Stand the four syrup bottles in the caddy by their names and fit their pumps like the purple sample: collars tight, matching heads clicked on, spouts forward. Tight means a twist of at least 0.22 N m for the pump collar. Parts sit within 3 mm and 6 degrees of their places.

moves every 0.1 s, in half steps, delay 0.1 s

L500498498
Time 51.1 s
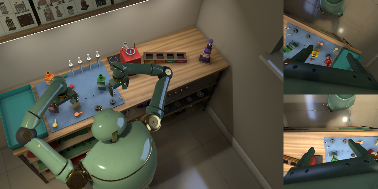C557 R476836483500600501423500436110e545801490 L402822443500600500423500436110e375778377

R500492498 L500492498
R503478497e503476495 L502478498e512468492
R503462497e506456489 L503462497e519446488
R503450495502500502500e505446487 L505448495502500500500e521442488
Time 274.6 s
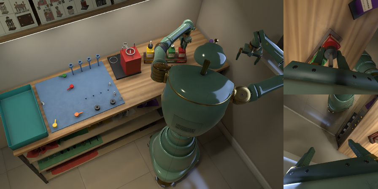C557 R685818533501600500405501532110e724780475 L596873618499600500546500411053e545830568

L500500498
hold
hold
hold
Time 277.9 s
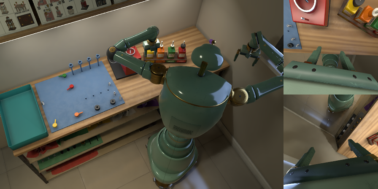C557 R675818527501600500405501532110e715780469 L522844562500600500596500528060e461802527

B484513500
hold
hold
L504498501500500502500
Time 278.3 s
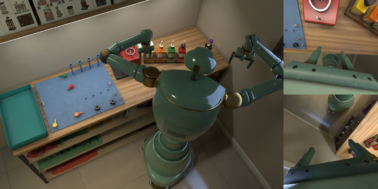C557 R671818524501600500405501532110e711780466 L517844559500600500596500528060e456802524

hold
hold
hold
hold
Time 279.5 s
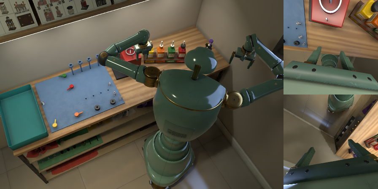C557 R672818524501600500405501532110e711780466 L505849556500600500589500546060e450801509

L404560469500450500500
L408562462502446500500e486492397
L410564454502442500500e495498403
L418564443500440500500e500494406
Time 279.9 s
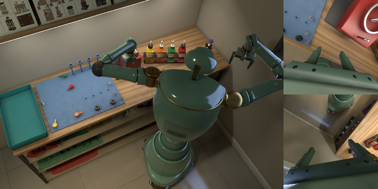C557 R672818524501600500405501532110e711780466 L486861549500600500567500574060e446798486

L426564435500440500500e506496407
L437564425502442502500e512502406
L446562417502444502500e519502414
L454562408500444500500e524500409
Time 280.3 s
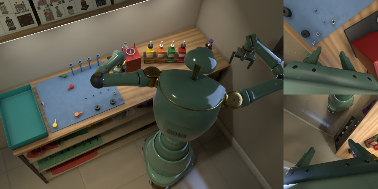C557 R671818524501600500405501532110e711780466 L471876533500600500527500596060e449798466

L463560408500448500500e528504416
L468558411500456500500e526488436
L471552418500464500500e520466463
L475540435500474502500e512464482
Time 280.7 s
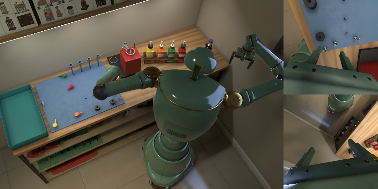C557 R671818524501600500405501532110e711780466 L463890513500600501490499599060e454795451

L483526455500484502500e507478495
L491514476500492500500e501482504
Le497484512
hold
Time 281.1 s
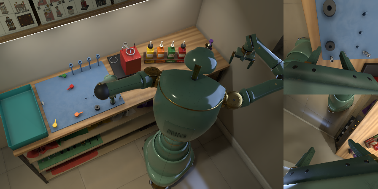C557 R671818524501600500405501532110e711780466 L459895504499600501479499598060e455791451

Le497490516
hold
hold
L500510500
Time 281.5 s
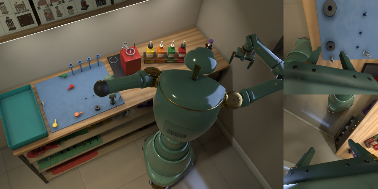C557 R671818524501600500405501532110e711780466 L459895505499600500479499598060e455789453

L502524500e489506524
L502540502498500500500e480504547
L500550500498500500493e478510555
L502546500e483518539
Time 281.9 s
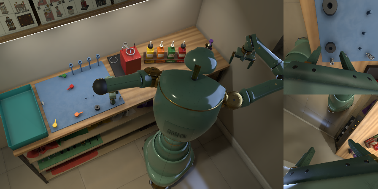C557 R672818524501600500405501532110e711780466 L460902505499600500479500598056e451791462

L500534498
L500518498
hold
hold
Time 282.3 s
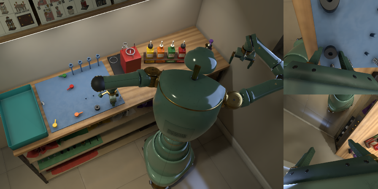C557 R671818524501600500405501532110e711780466 L460908505499600500479500598053e450794465

L500498500500500500490
hold
L498500500
hold
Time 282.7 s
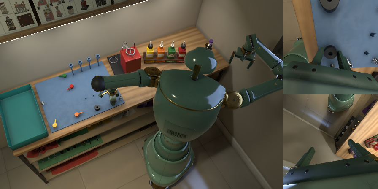C557 R671818524501600500405501532110e711780466 L460908505499600500479500598043e450794465

hold
L500500500500500500460
L500500500500500500460
L500500500500500500490
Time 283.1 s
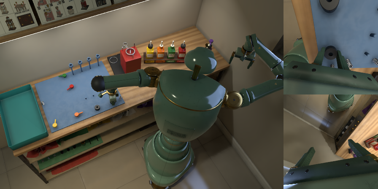C557 R671818524501600500405501532110e711780466 L460908505499600500479500598037e450794465

L500500500500500500490
L500500498500500500490
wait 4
L500478500500498500500
L502456502500496500500
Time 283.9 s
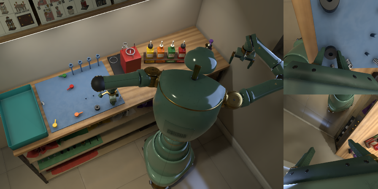C557 R671818524501600500405501532110e711780466 L460908505500600500479500598037e450793464

L512440513500488500500e512464484
L520432529500480500500e511468488
L536448551500472500500e498486518
L550472570500468500500e483510550
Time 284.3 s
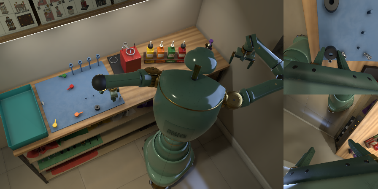C557 R672818524501600500405501532110e711780466 L463895509499600500467500595037e451786464

L558490582500466500500e476528571
L560498581500462500500e478534581
L565498576500460498500e486536585
L570498573502460498500e491536586
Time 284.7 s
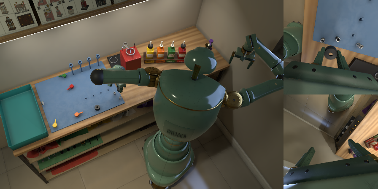C557 R671818524501600500405501532110e711780466 L478892529499600500439500580037e447793481

L574500565502460500500e498536592
L577500560500460500500e504536593
L583500553500460498500e514534595
L588498548500462498500e520536594
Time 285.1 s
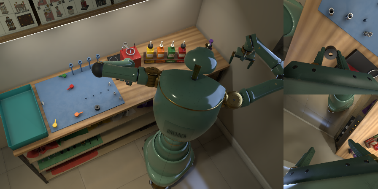C557 R671818524501600500405501532110e711780466 L492893541499600500420499561037e448801502

L589498544500466500500
L587498541500470500500
L574500535500476498500
L556500526500484498500
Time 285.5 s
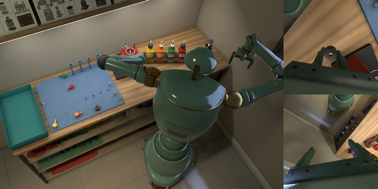C557 R672818524501600500405501532110e711780466 L513893552499600500407499538037e455809521

L530500513
L508498502502498500500
L500498498
hold
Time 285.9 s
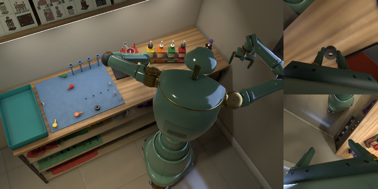C557 R671818524501600500405501532110e711780466 L517892554499600501406499534037e457810525

L500500500
B504496500
B511491499
B517486499
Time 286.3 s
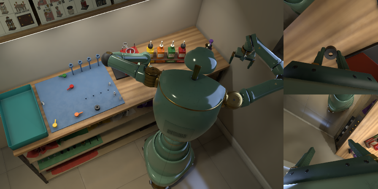C557 R672818525501600500405501532110e713780468 L518893554500600501406499534037e460810527

B520483499
B519483498
B516486498
B510491500
